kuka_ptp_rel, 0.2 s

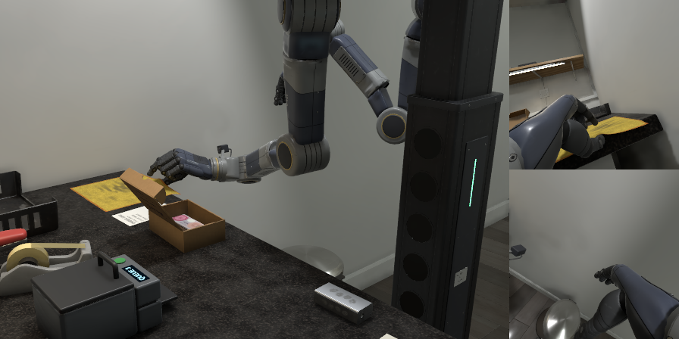R joints -41 16 21 118 -17 -96 11, 440 -95 158, 0 0 -100, 100 0 0, 96, tips 15 -12 123, 21 106 124, 4 106 125, -13 107 122, -28 104 102. L joints -31 11 18 52 -103 -85 135, 497 319 17, 50 71 -50, -1 -58 -82, 11, tips 16 -28 125, 16 -64 126, 6 -43 75, -10 -40 66, -22 -39 60. Torso joints 582. Camera -704 1002 485, 73 -61 -31, -64 -77 0

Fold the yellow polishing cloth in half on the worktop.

L: PTP_REL {A1 -0.02, A2 0.34, A3 -0.08, A4 -0.84, A5 -0.07, A6 -0.26, A7 0.48}
L: GRIP(5.8)
L: SET_thumb({thumb_x 0.1, thumb_y -1.1, thumb_z -1.0})
L: SET_index({index_x 0.0, index_y 1.6, index_z -1.0})
L: SET_middle({middle_x 0.0, middle_y 0.0, middle_z -1.2})
L: SET_ring({ring_x 0.0, ring_y 0.0, ring_z -1.3})
